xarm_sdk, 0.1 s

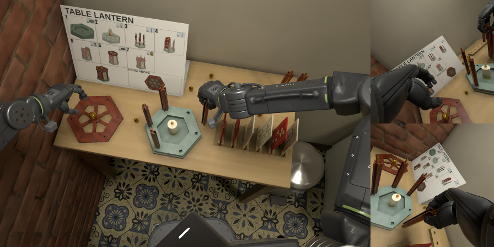R 511 -74 229, 0 0 -100, 87 50 0, 10, tips 13 28 105, 20 49 105, 5 53 105, -8 34 53, -18 33 48. L 531 299 260, 3 -27 -96, -88 45 -15, 30, tips 12 -18 105, 20 -60 105, 6 -61 105, -8 -34 55, -18 -33 50. Base. Camera 151 25 1063, 34 -3 -94, -9 -100 0
right.set_servo_cartesian([510.7, -73.7, 229.5, 179.9, 0.3, 119.9])
right.set_gripper_position(106)
right.move_thumb(13.1, 28.3, 104.7)
right.move_index(20.3, 49.1, 105.3)
right.move_middle(5.4, 52.8, 105.0)
right.move_ring(-8.5, 33.8, 52.6)
right.move_little(-18.0, 32.7, 47.8)
left.set_servo_cartesian([531.5, 298.8, 259.6, -170.9, -13.2, -119.0])
left.set_gripper_position(313)
left.move_thumb(12.3, -18.2, 104.6)
left.move_index(20.2, -60.3, 105.0)
left.move_middle(5.6, -60.5, 105.3)
left.move_ring(-8.0, -33.5, 55.3)
left.move_little(-18.2, -33.0, 49.8)
base.move(0.0, 0.0, 0.0)

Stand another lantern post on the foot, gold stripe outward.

right.set_servo_cartesian([488.5, -44.1, 215.9, 179.7, -0.1, 133.4])
right.set_gripper_position(0)
right.move_thumb(13.0, 31.4, 104.7)
right.move_index(19.9, 47.3, 104.8)
right.move_middle(5.2, 51.6, 105.1)
right.move_ring(-8.5, 33.9, 52.4)
right.move_little(-17.7, 32.7, 47.7)
left.set_servo_cartesian([531.6, 299.1, 259.7, -170.9, -13.2, -119.0])
left.set_gripper_position(307)
left.move_thumb(12.4, -18.7, 104.6)
left.move_ring(-8.0, -33.4, 55.3)
left.move_little(-18.1, -33.0, 49.8)
